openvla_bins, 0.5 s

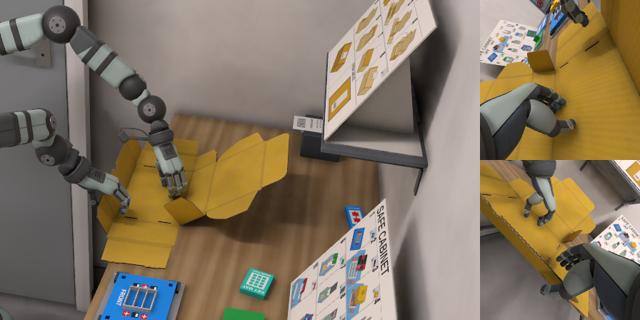R -303 104 1593, 3 77 64, 100 -1 -3, 50, tips 12 8 105, 18 71 105, 3 70 105, -10 71 102. L -180 70 1723, -2 79 61, -52 -53 67, 30, tips 13 -18 104, 18 -62 106, 4 -61 105, -10 -61 102. Base. Camera 1812, 10 -83 -54

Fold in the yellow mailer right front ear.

126 148 107 138 128 154 158 128 128 128 128 128 128 128 128 128 128 128 128 128 128 128 128 128 128 86 128 128 128 128 129 127 128 128 128 128 128 128 128 128 128
